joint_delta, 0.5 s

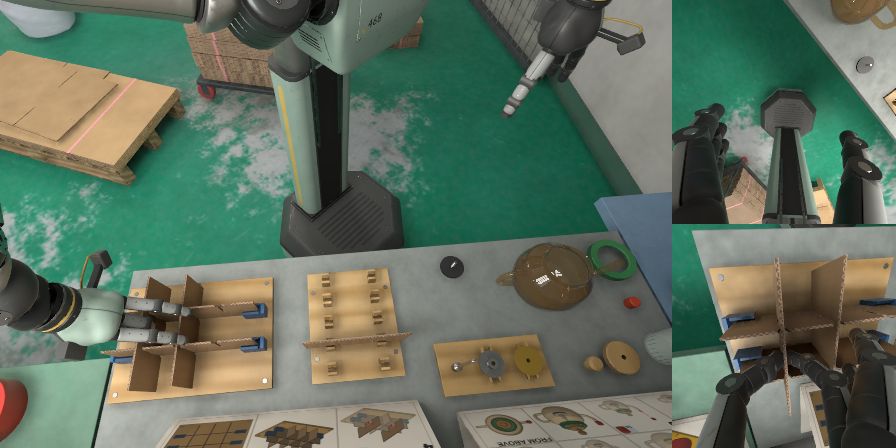R joints 42 122 -76 97 -54 29 25, 199 -687 96, 10 13 -99, 63 76 16, 0, tips 0 -7 144, 23 79 145, 0 7 146, -23 77 145. L joints 128 25 -101 121 -76 33 -83, 405 67 270, 0 0 -100, 0 -100 0, 126, tips 0 76 145, 23 -74 147, 0 -74 147, -23 -74 147. Torso joints 693. Base. Camera 520 -529 673, -35 34 -87, 70 71 -1

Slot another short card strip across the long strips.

R503489483488513507496500t500514493i500500500m500478488r500500500 L500499500499500500500500 B500500500
